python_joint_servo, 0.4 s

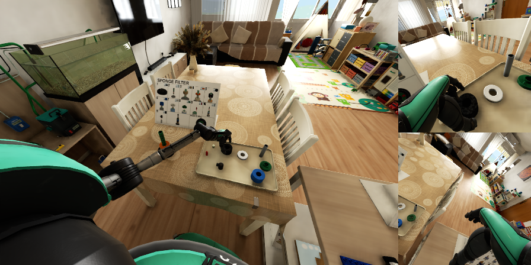R joints 8 111 18 112 101 -69 29, 444 -352 476, 0 0 -100, 100 0 0, 96, tips 15 -12 123, 21 106 124, 4 106 125, -13 107 122, -28 104 102. L joints 32 24 -38 78 40 -46 28, 575 81 50, -2 -40 -91, -99 10 -3, 48, tips 15 -4 124, 15 -90 125, 6 -44 74, -10 -40 66, -21 -39 59. Torso joints 315. Base. Head 23 42. Camera 102 32 613, 64 29 -71, 39 -92 -2
right.servo_j([0.145, 1.932, 0.307, 1.960, 1.759, -1.201, 0.507])
right.gripper.move(0.096)
right.move_thumb(0.015, -0.012, 0.123)
right.move_index(0.021, 0.106, 0.124)
right.move_middle(0.004, 0.106, 0.125)
right.move_ring(-0.013, 0.107, 0.122)
right.move_little(-0.028, 0.104, 0.102)
left.servo_j([0.552, 0.415, -0.658, 1.369, 0.697, -0.795, 0.488])
left.gripper.move(0.048)
left.move_thumb(0.015, -0.004, 0.124)
left.move_index(0.015, -0.090, 0.125)
left.move_middle(0.006, -0.044, 0.074)
left.move_ring(-0.010, -0.040, 0.066)
left.move_little(-0.021, -0.039, 0.059)
torso.move(0.315)
base.move(0.000, 0.000, 0.000)
head.move(0.401, 0.733)

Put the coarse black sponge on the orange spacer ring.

left.servo_j([0.552, 0.400, -0.664, 1.326, 0.702, -0.762, 0.466])
left.gripper.move(0.030)
left.move_thumb(0.015, -0.017, 0.124)
left.move_index(0.015, -0.077, 0.125)
left.move_middle(0.006, -0.043, 0.074)
head.move(0.400, 0.733)
